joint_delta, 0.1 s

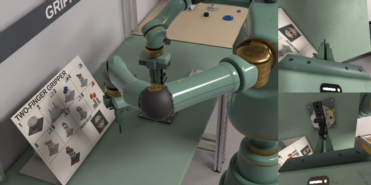R joints 97 2 -100 85 -116 96 -37, 426 55 1030, 0 1 -100, -100 -1 0, 9. L joints 96 57 -101 102 117 -95 -59, 463 307 1015, 0 0 -100, -73 68 0, 4. Torso joints 398. Base. Camera -87 1283 1923, 35 -74 -58, -92 -39 -6

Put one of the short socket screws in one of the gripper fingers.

R496500498501497496503491 L500500500500500500500496 B500500500
